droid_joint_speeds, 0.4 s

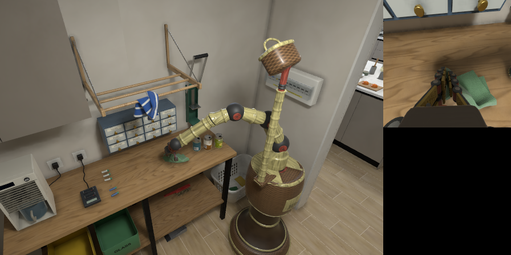R joints -64 30 31 66 -51 50 102, 515 602 979, 64 -6 -77, -9 -100 1, 4. Torso joints 211. Camera -699 1149 2130, 70 -43 -57, -53 -85 0

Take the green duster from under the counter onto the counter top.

[-0.05, 0.25, -0.05, -0.20, -0.03, -0.05, -0.07, 1.00, 0.000]
